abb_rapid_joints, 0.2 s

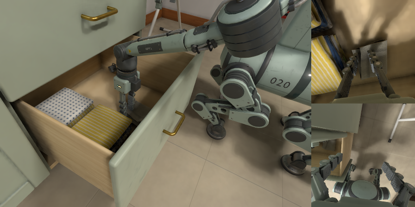R joints 74 7 -80 79 -107 95 -110, 551 73 345, 0 0 -100, 0 -100 0, 116. L joints 35 45 -61 64 61 -62 -166, 523 384 39, 0 1 -100, -5 -100 -1, 30. Torso joints 38. Camera 236 795 545, 28 -67 -68, -88 -47 10
T_ROB_R: MoveAbsJ [73.9,7.1,-79.6,79.0,-107.4,94.9,-110.3], vmax, fine, tool0;
T_ROB_R: g_MoveTo 116.0;
T_ROB_L: MoveAbsJ [34.8,44.8,-61.4,63.9,61.3,-62.5,-166.0], vmax, fine, tool0;
T_ROB_L: g_MoveTo 30.2;
Set_torso [37.9];

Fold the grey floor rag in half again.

T_ROB_L: MoveAbsJ [34.7,44.8,-61.5,64.0,61.0,-62.2,-165.8], vmax, fine, tool0;
